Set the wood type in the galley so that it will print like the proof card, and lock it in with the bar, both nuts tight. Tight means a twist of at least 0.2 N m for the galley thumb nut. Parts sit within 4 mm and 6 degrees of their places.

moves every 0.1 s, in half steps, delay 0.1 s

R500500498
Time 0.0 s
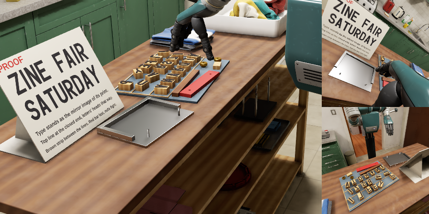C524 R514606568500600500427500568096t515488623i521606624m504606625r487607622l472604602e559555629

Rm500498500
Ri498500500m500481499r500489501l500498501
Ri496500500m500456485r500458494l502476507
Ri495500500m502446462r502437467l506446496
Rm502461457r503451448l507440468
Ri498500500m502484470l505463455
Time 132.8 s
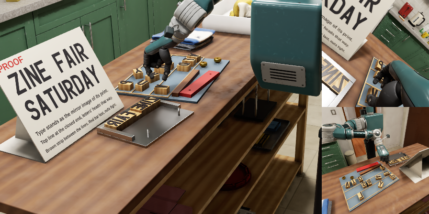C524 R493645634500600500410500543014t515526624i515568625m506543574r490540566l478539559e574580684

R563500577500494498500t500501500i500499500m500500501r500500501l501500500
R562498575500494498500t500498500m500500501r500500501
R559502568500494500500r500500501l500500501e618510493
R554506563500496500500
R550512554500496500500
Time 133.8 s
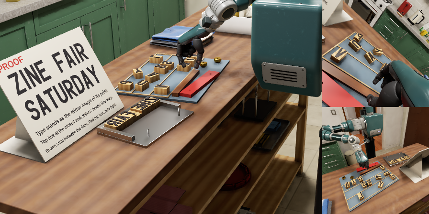C524 R517650663500600500407500536015t515526624i516567625m506544574r490540566l478539560e616587682

R500522498
R498516500
hold
R500502498
hold
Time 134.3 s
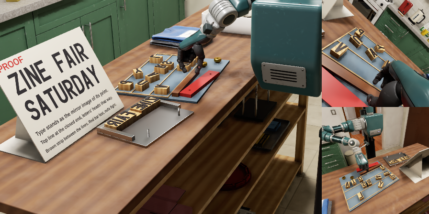C524 R517654663500600500407500536015t515526624i516567625m506544574r490540566l478539560e616588682

hold
hold
hold
R501498496
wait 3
R500504498
R500510498
R500514498
R500514498
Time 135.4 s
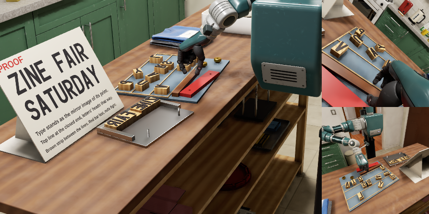C524 R517656663500600500407500536015t515526624i516567625m506544574r490540566l478539560e615588682

R501512496500500498500
R501510496
R498506491
R495504487
R493502478
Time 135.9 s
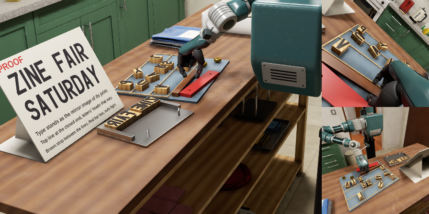C524 R516658662501600500407501536015t515526624i516567625m506544574r490540566l478539560e613588683

R489502473i499501500
R488502471
R486502470
R490500471t500499501
R492498472
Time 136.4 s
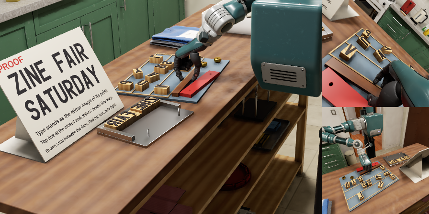C524 R513659656501600500407501537014t515526624i515568625m506544574r490540566l478539560e607588684

R495498476
R496498483
R498500489
Rt500498500
R501500496
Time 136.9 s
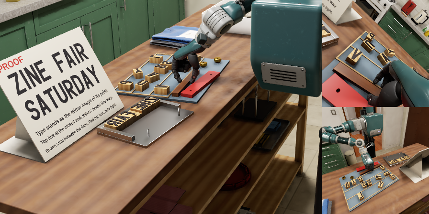C524 R512659653501600500407501536014t515527624i515568625m506544574r490540566l478539560e604588685

Rt500503500i500498500
Rt500505500i500496500
Ri500496500
Rt500505500i501500500
Rt500504500i500501500
Rt500504500
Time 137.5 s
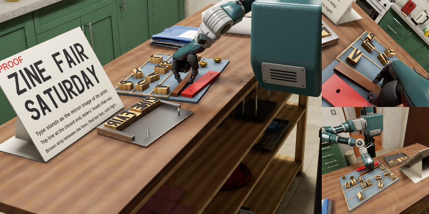C524 R512659653501600500407500536009t515532625i515567626m506544574r490540566l478539560e604588685

Rt500504499i500494499l500500499
Rt501510496i502486496m500500497r500500497l501500498
Rt502517493i503479493l501500497
Ri503479493m500500497r500500497
Rm500500497r500500497l501500497
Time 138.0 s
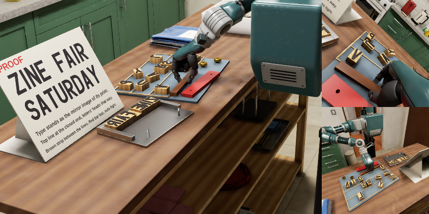C524 R512659653500600500407500536005t515535623i515567625m506544571r490540563l479539557e603588685

Rm500500497r500500497
Rm500500497r500500497l500500498
Rm500500497r500500497l500500498
hold
Rt501515495m500500497r500501498l500501498
R503496497
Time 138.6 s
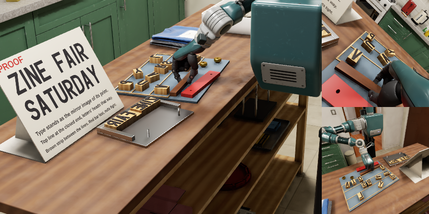C524 R512659653500600500407500536005t515535623i515567625m507544567r490540559l479539553e604588685

R503494497m500500497r500501498
R503490497500500502500m500501498r500501499l500501499
R503486497
R501480496t501517494m500501499r499501499l500501499
R499474496
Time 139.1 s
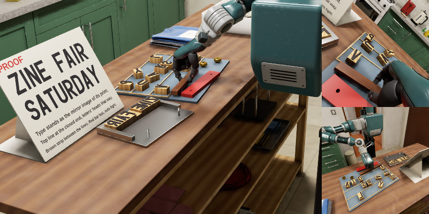C524 R512657652500600500407500536006t515534624i515566625m507545563r490541557l478541552e605588684

R499468496
R500466498r500502499
R501468494
R499476487
R491480474500502498500e475484503
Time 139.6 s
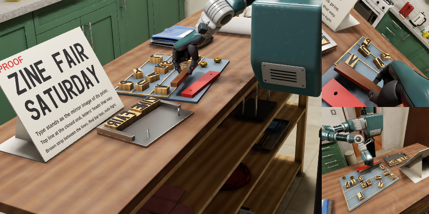C524 R512649652500600500407500536006t515534624i515566625m507545562r490543556l478542551e606586684

R484484462500504498500
R478484450500504500500
R474486439500506500500
R472490430500506500500
R469492424500506500500
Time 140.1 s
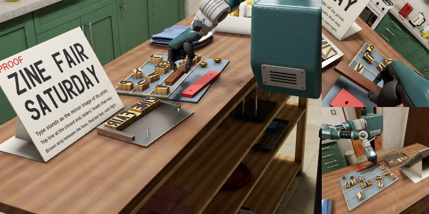C524 R507646641500600500408500540006t515534624i515566625m507545562r490543556l478542551e589582685

R468496421500508500500
R469498417500508500500
R469502417500508500500
R468502419500506500500e391494466
R468502421500506500500
